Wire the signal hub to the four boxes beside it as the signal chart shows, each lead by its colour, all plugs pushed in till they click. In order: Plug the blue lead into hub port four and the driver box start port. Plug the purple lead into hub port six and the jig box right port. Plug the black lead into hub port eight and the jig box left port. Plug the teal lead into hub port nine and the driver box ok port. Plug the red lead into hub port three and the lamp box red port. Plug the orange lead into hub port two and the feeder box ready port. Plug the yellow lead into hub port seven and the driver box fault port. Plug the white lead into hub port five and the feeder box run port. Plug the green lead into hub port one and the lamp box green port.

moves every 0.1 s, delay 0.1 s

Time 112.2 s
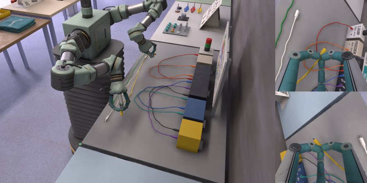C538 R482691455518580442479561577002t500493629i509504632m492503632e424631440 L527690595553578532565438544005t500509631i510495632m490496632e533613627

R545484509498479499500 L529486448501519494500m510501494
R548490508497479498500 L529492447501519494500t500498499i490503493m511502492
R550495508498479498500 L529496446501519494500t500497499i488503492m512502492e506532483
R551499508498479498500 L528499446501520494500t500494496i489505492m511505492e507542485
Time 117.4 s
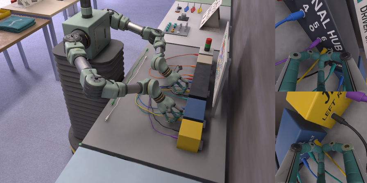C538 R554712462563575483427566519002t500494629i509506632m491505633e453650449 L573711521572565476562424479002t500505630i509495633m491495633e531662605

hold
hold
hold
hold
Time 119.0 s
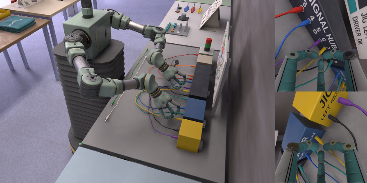C538 R548705463562575478429566525013t500486633i512507633m488508632e449646447 L567703526573566481564425484015t500514632i514491633m487491633e533659607

R468476509501523501500 L475477540499479503500
R465480509501523501500 L474482543499479503500i499501500
R463483509501523501500 L474485544499479503500
R462486509501523501500 L474488546499478503500
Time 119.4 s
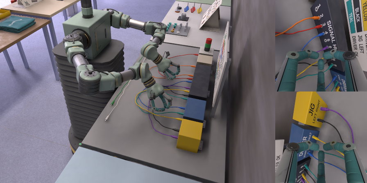C538 R536697465554576463439565545013t500486633i512507633m488508632e448641446 L558695541573568497568427502013t500514632i513493633m488492633e534653609

R461488509501523501500e506482503 L474490547499478503500
R460491510501523501500 L474493547499478503500
R460494510501523501500 L474495548499478503500
R460495510501523501500 L475497548499478503500
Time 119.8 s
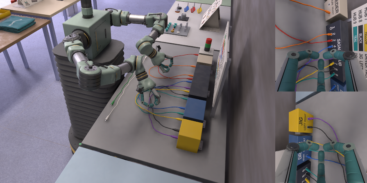C538 R522693468541577451453564561013t500486633i512507633m488508632e449635447 L549692557570570514567429521013t500514632i512493633m488493633e535637612

R460497510501523501500 L475498548499478504500
R459498510501523501500 L475499548499478504500
R459500510501523502500 L475500548499478504500
R459501510501523502500 L475502548499478503500
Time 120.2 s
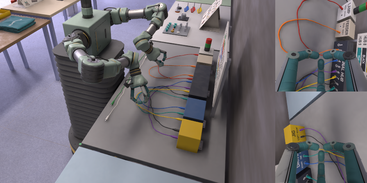C538 R507693471527578443472563572013t500486633i512507633m488508632e452628449 L541692574561573530562432539013t500514632i512493633m488493633e534623614

R459503510501523501500 L475503548498478503500e500487516
R459504510501524501500 L475504548498478503500
R460505509502524501500 L476505548499478503500
R460506510502523501500 L476507547499479503500
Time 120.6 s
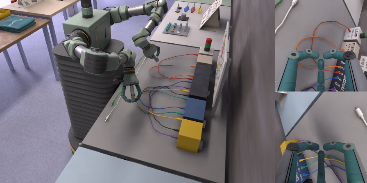C538 R493694474509579439493561579013t500486633i512507633m488508632e456620453 L532694591549576543552435556013t500514632i512493633m488493633e534616619

R460508509502523501500 L476508547499479503500
R461509510501522501500 L476509546498479503500e503505530
R463512509501523501500 L477511546498479504500e503509534
R465514509501523501500 L477514546499479504500e504513537
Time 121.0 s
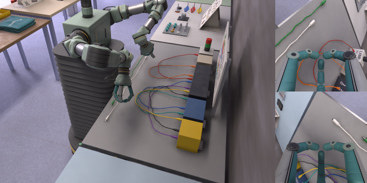C538 R478698477492580441514560579013t500486633i512507633m488508632e459615456 L523697608534579552537438569013t500514632i512493633m488493633e534614627

R468515508501521501500e502512498 L479515542499480503500e504514535
R472516507501519501500e500519494 L482516535499483502500
R478515505501515501500e498522492 L486515526499486502500
R486513503501511500500 L490514517499490502500
